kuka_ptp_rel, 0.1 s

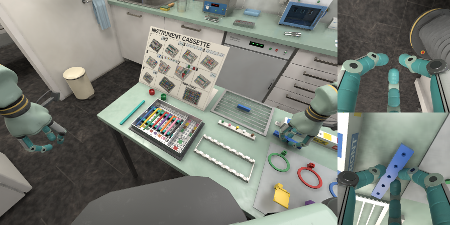R joints 51 90 -71 101 -118 84 42, 331 -563 19, -1 -1 -100, -57 82 0, 18, tips 0 -23 148, 12 9 145, -10 9 146. L joints 101 59 -99 120 -119 105 -66, 419 289 144, 0 0 -100, -4 -100 0, 20, tips 0 18 146, 16 -9 147, -15 -9 147. Torso joints 418. Base. Head -11 49. Camera 102 -17 567, 65 -13 -75, -20 -98 0

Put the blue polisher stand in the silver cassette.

R: PTP_REL {A1 0.87, A2 -0.11, A3 1.22, A4 1.36, A5 -1.00, A6 2.64, A7 -1.65}
R: GRIP(3.6)
L: GRIP(20.3)
